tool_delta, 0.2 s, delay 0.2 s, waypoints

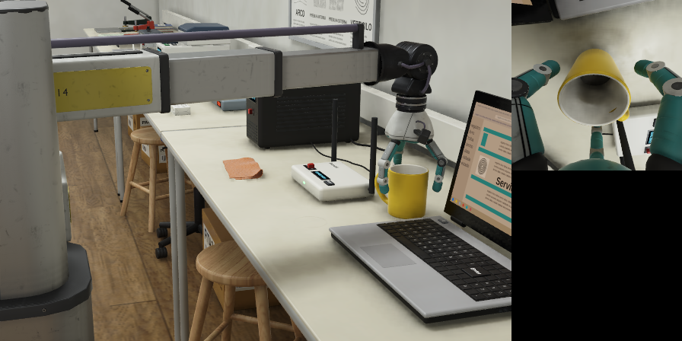R 305 441 1462, -1 100 0, -91 0 40, 106, tips 0 -60 147, 53 31 147, -53 31 147. Camera 510, 0 27 96, 100 0 0

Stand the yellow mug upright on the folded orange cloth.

R501499500500500500489t500503500i493496500m506497500
